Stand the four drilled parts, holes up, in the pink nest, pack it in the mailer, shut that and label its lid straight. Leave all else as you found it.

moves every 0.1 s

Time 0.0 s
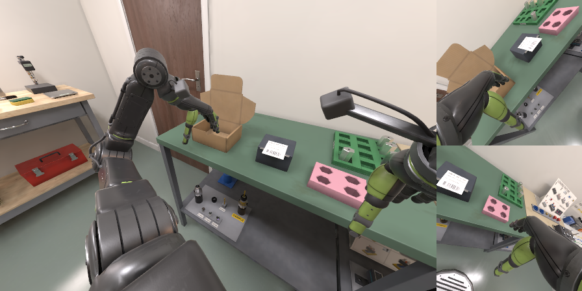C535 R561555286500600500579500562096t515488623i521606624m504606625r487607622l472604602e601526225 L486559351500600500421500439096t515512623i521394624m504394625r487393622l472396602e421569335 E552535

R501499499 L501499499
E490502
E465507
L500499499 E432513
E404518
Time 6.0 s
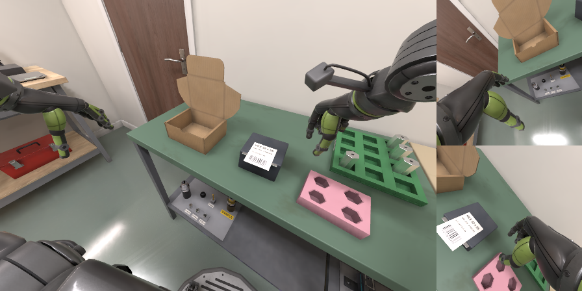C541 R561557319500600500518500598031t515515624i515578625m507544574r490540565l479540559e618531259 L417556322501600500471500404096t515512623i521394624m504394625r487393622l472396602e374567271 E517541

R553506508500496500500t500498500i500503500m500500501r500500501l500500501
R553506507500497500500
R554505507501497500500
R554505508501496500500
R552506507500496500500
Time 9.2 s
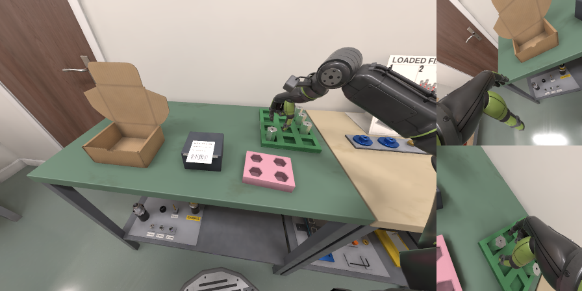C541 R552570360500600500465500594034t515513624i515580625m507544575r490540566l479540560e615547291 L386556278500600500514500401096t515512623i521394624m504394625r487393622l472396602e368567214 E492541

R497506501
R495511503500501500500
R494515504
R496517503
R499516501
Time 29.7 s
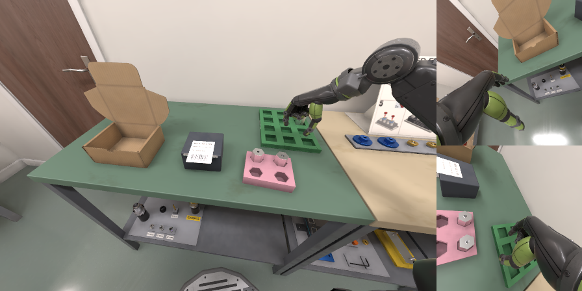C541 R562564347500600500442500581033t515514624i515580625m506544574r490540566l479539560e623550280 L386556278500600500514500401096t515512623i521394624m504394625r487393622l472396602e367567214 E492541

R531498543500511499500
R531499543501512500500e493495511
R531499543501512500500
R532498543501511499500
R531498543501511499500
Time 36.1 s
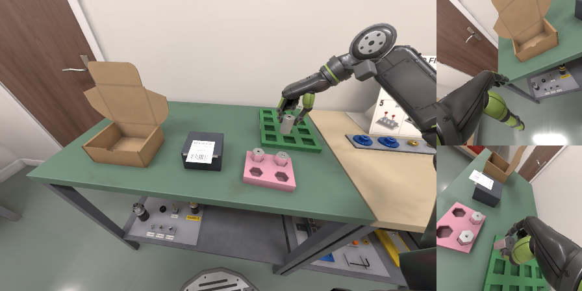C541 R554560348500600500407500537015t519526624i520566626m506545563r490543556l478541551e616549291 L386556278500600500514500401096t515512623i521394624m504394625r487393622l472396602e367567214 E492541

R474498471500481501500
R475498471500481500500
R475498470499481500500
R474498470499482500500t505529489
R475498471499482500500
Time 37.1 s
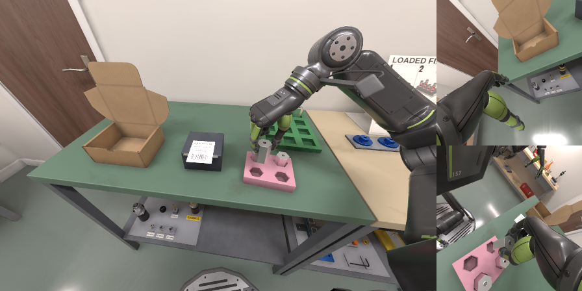C541 R529562319500600500404500474015t522526624i520566626m506545563r490543556l478541551e608550300 L386557278500600500514500401096t515512623i521394624m504394625r487393622l472396602e368567214 E492541

R498522497499498501500
R500517500
R501510501500500500500
hold
hold
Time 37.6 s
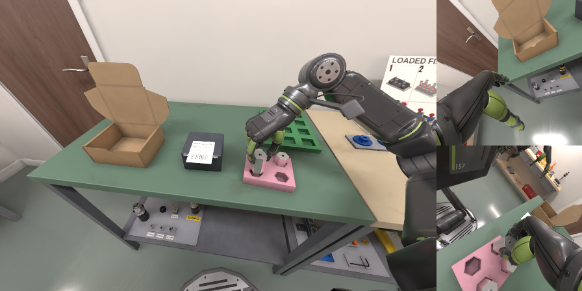C541 R528570318500600500404500472015t521526624i520566626m506545563r490543556l478541551e609554299 L386557278500600500514500401096t515512623i521394624m504394625r487393622l472396602e368567214 E492541

hold
R502499499502500501500
R502500499503499502500t500529489
R502501499504498503500
R503502499505498503500
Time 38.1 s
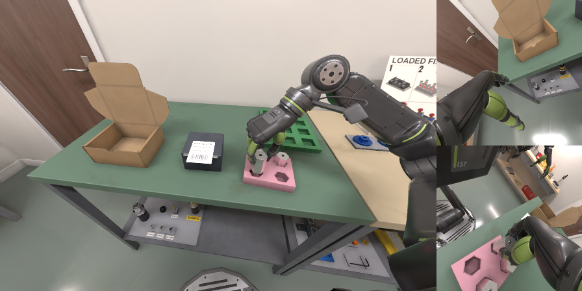C541 R528570318497600504404498471015t520526624i520566626m506545563r490543556l478541551e611554297 L386557278500600500514500401096t515512623i521394624m504394625r487393622l472396602e368567214 E492541

R503503499504499503500
R502502500502499502500
R501500500501500501500
hold
hold
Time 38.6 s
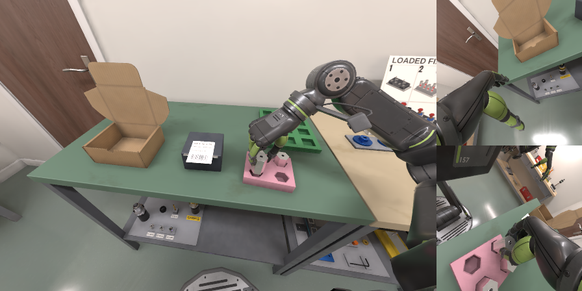C541 R529571318494600508405497470015t520526624i520566626m506545563r490543556l478541551e613555295 L386557278500600500514500401096t515512623i521394624m504394625r487393622l472396602e368567214 E492541

R500501501
R501503501500501500500
R501504501
R501505500500501500500
R500505500
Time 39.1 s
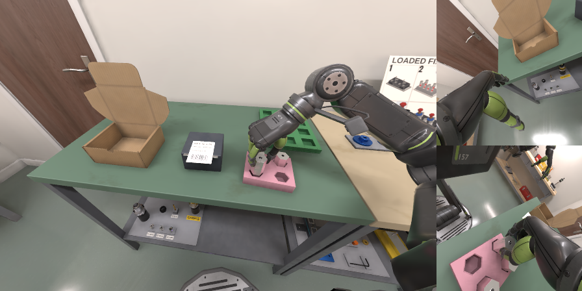C541 R529573318494600508404497471015t520526624i520566626m506545563r490543556l478541551e613556295 L386557278500600500514500401096t515512623i521394624m504394625r487393622l472396602e368567214 E492541

R500505500
R501505500
R501505500
R501505500
R501505500
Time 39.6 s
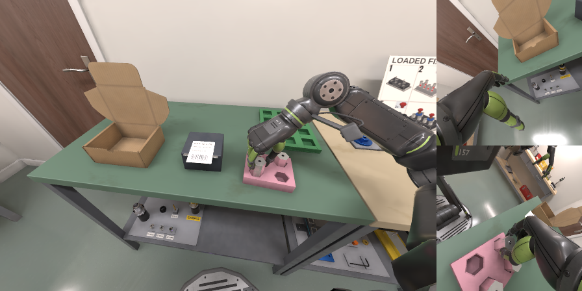C541 R529576318494600508404497471015t520526624i520566626m506545563r490543556l478541551e614557294 L386557278500600500514500401096t515512623i521394624m504394625r487393622l472396602e368567214 E492541

R501505500
R501505500
R501505500
R501505500
R500505500
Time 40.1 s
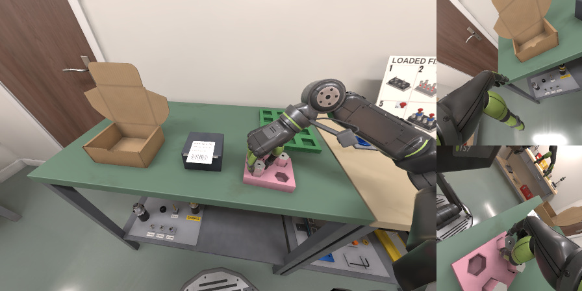C541 R529579318494600508404497471015t520526624i520566626m506545563r490543556l478541551e614559293 L386557278500600500514500401096t515512623i521394624m504394625r487393622l472396602e368567214 E492541

R500504500
hold
R501501500
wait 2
R501499500
hold
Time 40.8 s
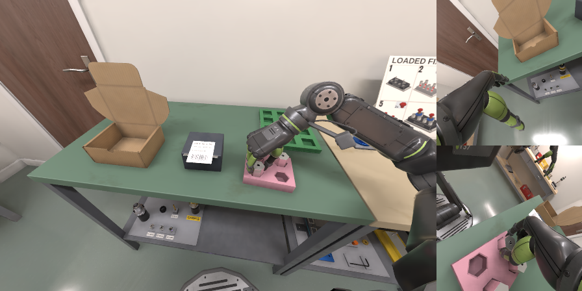C541 R529580318495600508404497471015t519526624i520566626m506545563r490543556l478541551e614559293 L386557278500600500514500401096t515512623i521394624m504394625r487393622l472396602e368567214 E492541

hold
hold
Rt501518495i499479493
Rt500503499i499497499
Rt500498500i501502500
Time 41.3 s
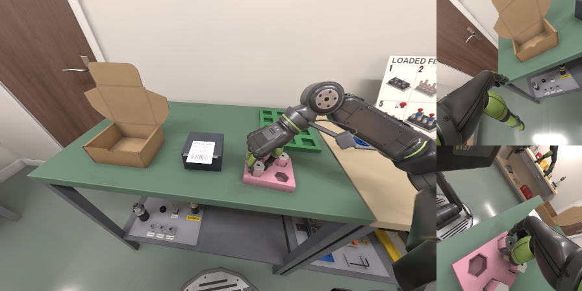C541 R529580318494600508404497471016t519525624i518567626m506545563r490543556l478541551e614559293 L386557278500600500514500401096t515512623i521394624m504394625r487393622l472396602e368567214 E492541

R501500501t500497500i502503500
Rt499492500i501507500m500500502r500499501l500499501
Rt498492500i499509500m500499506r500499502l501498503
Rt497495500i497506500m500500506r500498506l500498505
Rt497499500i496501499m500500506r500499504
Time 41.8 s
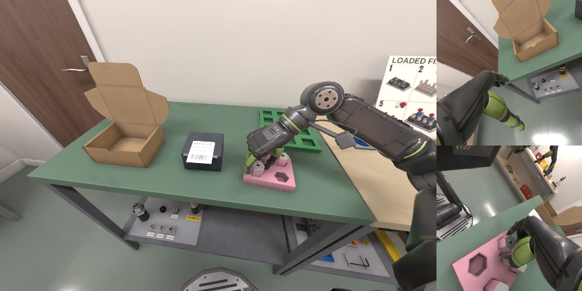C541 R529580318494600508404497471029t517517624i518577626m506544568r490541559l479539554e614559293 L386557278500600500514500401096t515512623i521394624m504394625r487393622l472396602e368567214 E492541

R500498500m500500505l500500502
R501494500m500499504r500498503l501500502
R501485500r500498503
R501472500m500500501r500499503
R502466502500502500500t500497500i500504500l500500502
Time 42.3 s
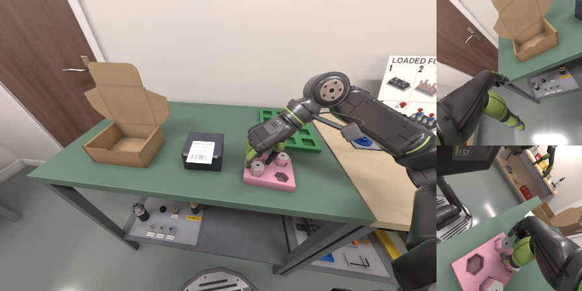C541 R529574318494600508404497471027t516517624i515576625m506543574r490539564l479539557e613557294 L386557278500600500514500401096t515512623i521394624m504394625r487393622l472396602e368567214 E492541

R505469507500505500500r500501501
R510478512499510501500r500501501l500500502
R515489519499514501500r500501501
R519497523499517500500
R519499523499519500500
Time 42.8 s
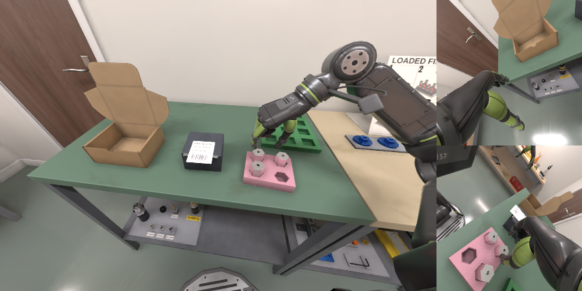C541 R534564326495600508400496491032t515514624i515579625m506544574r490540566l479539560e614553293 L386557278500600500514500401096t515512623i521394624m504394625r487393622l472396602e368567214 E492541

R519499523500519501500
R519499524500518501500
R519499524499519500500e507495490
R519499524499519500500e506495492
R519499524500519500500
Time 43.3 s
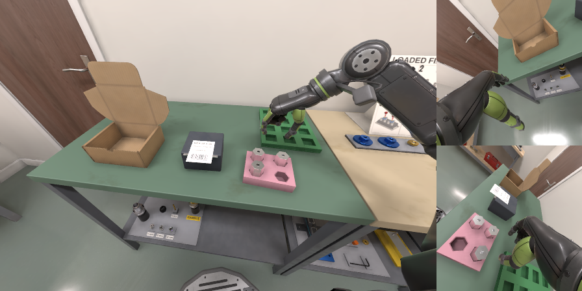C541 R544564338497600507404495526032t515514624i515579625m506544574r490540566l479539560e618552288 L386556278500600500514500401096t515512623i521394624m504394625r487393622l472396602e368567214 E492541

R519499524500518500500
R519500524499518501500
R518499523500519501500
R518499523500519500500
R519498524500518500500
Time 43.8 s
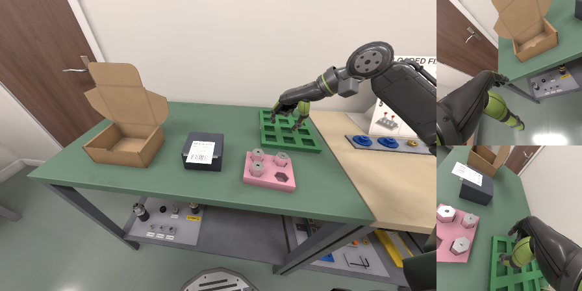C541 R554564351498600507419495558032t515514624i515579625m506544574r490540566l479539560e619552287 L386557278500600500514500401096t515512623i521394624m504394625r487393622l472396602e368567214 E492541

R519499524499518500500
R519499523499519500500
R519499523500519500500
R519499524500518501500
R518499524500518501500
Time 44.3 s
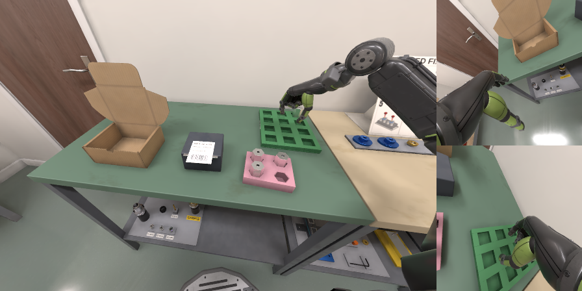C541 R564563364500600505443495582032t515514624i515579625m506544574r490540566l479539560e617551289 L386557278500600500514500401096t515512623i521394624m504394625r487393622l472396602e368567214 E492541

R518499524500519500500
R519499523499519500500
R519498523499519500500
R519498523500518500500
R519499523500518500500e493493507
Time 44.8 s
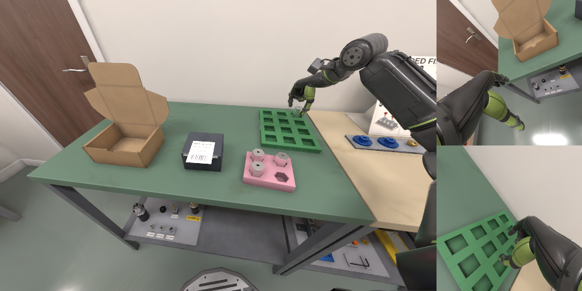C541 R574563377500600504475496597032t515514624i515579625m506544574r490540566l479539560e614549294 L386557278500600500514500401096t515512623i521394624m504394625r487393622l472396602e368567214 E492541

R519500523500519500500
R519498524500519500500
R518499524499519500500
R518498524499518500500
R518498523500518500500
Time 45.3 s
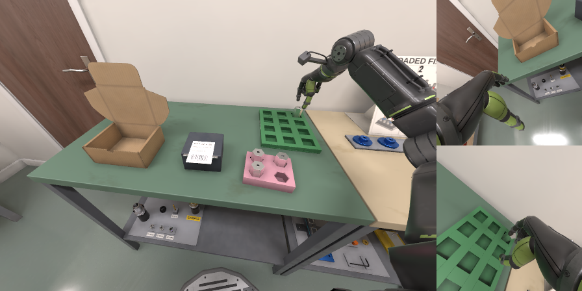C541 R584563390500600502510498600032t515514624i515579625m506544574r490540566l479539560e606546300 L386557278500600500514500401096t515512623i521394624m504394625r487393622l472396602e368567214 E492541

R518499523500519500500
R518499523500519500500
R518500522500518500500
R516503519500515500500
R511511513500511500500
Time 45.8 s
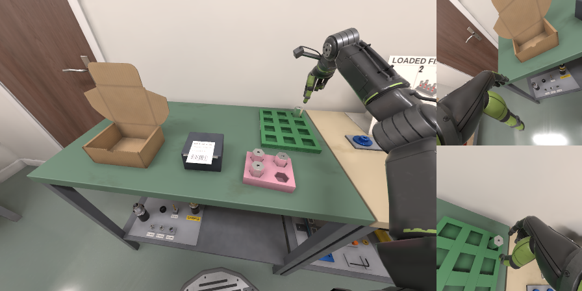C541 R593563402500600500542500591032t515514624i515579625m506544574r490540566l479539560e594542309 L386557278500600500514500401096t515512623i521394624m504394625r487393622l472396602e368567214 E492541

R507516507500506500500
R503515503
R501510500
R501504499
hold
